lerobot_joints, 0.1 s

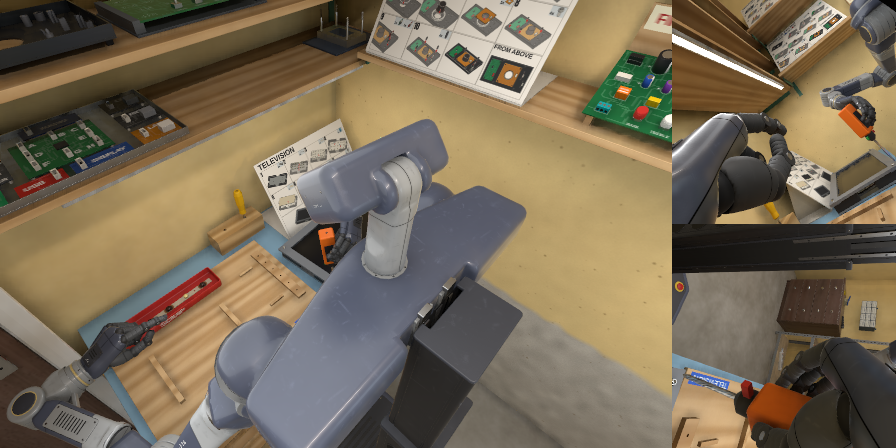R joints 83 63 -89 109 118 -93 -141, 324 -181 1013, 34 61 -72, -89 45 -5, 34, tips 25 22 124, 21 73 126, 3 71 125, -13 68 120, -28 85 110. L joints 64 50 -52 51 131 -115 -90, 431 303 1041, 2 -84 -55, -1 55 -84, 0, tips 32 -78 95, 29 -110 121, 6 -40 64, -10 -38 59, -22 -38 54. Torso joints 635. Base. Camera -154 294 1828, 49 -49 -72, -72 -70 -1
{"right_j1.pos": 83.4, "right_j2.pos": 63.3, "right_j3.pos": -88.5, "right_j4.pos": 108.8, "right_j5.pos": 117.9, "right_j6.pos": -92.7, "right_j7.pos": -140.7, "right_grip.pos": 36, "right_thumb_x.pos": 24.7, "right_thumb_y.pos": 22.4, "right_thumb_z.pos": 124.1, "right_index_x.pos": 21.0, "right_index_y.pos": 73.2, "right_index_z.pos": 125.8, "right_middle_x.pos": 3.3, "right_middle_y.pos": 70.6, "right_middle_z.pos": 125.3, "right_ring_x.pos": -12.8, "right_ring_y.pos": 68.4, "right_ring_z.pos": 120.4, "right_little_x.pos": -27.6, "right_little_y.pos": 85.2, "right_little_z.pos": 109.9, "left_j1.pos": 64.2, "left_j2.pos": 50.2, "left_j3.pos": -52.0, "left_j4.pos": 51.5, "left_j5.pos": 130.8, "left_j6.pos": -115.0, "left_j7.pos": -90.2, "left_grip.pos": 0, "left_thumb_x.pos": 32.4, "left_thumb_y.pos": -77.9, "left_thumb_z.pos": 94.7, "left_index_x.pos": 29.2, "left_index_y.pos": -110.0, "left_index_z.pos": 121.4, "left_middle_x.pos": 5.6, "left_middle_y.pos": -40.2, "left_middle_z.pos": 64.2, "left_ring_x.pos": -9.7, "left_ring_y.pos": -38.0, "left_ring_z.pos": 58.8, "left_little_x.pos": -22.2, "left_little_y.pos": -37.6, "left_little_z.pos": 54.5, "t1.pos": 634.6, "forward.pos": 0.0, "left.pos": 0.0, "turn_left.pos": 0.0}

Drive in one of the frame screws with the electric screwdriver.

{"right_j1.pos": 82.0, "right_j2.pos": 63.9, "right_j3.pos": -87.9, "right_j4.pos": 107.2, "right_j5.pos": 119.1, "right_j6.pos": -93.9, "right_j7.pos": -141.8, "right_grip.pos": 20, "right_thumb_x.pos": 20.7, "right_thumb_y.pos": 58.4, "right_thumb_z.pos": 110.1, "right_index_x.pos": 20.0, "right_index_y.pos": 48.2, "right_index_z.pos": 117.8, "right_middle_x.pos": 3.9, "right_middle_y.pos": 60.7, "right_middle_z.pos": 121.7, "right_ring_x.pos": -13.3, "right_ring_y.pos": 66.7, "right_ring_z.pos": 120.4, "right_little_x.pos": -27.5, "right_little_y.pos": 85.2, "right_little_z.pos": 110.0, "left_j1.pos": 64.1, "left_j2.pos": 50.2, "left_j3.pos": -52.1, "left_j4.pos": 51.3, "left_j5.pos": 130.8, "left_j6.pos": -115.0, "left_j7.pos": -90.3, "left_grip.pos": 0, "left_thumb_x.pos": 32.6, "left_thumb_y.pos": -77.9, "left_thumb_z.pos": 95.2, "left_index_x.pos": 29.2, "left_index_y.pos": -109.9, "left_index_z.pos": 121.5, "left_middle_x.pos": 5.7, "left_middle_y.pos": -40.2, "left_middle_z.pos": 64.1, "left_ring_x.pos": -9.6, "left_ring_y.pos": -37.4, "left_ring_z.pos": 59.3, "left_little_x.pos": -22.1, "left_little_y.pos": -37.6, "left_little_z.pos": 54.4, "t1.pos": 634.5, "forward.pos": 0.0, "left.pos": 0.1, "turn_left.pos": 0.0}
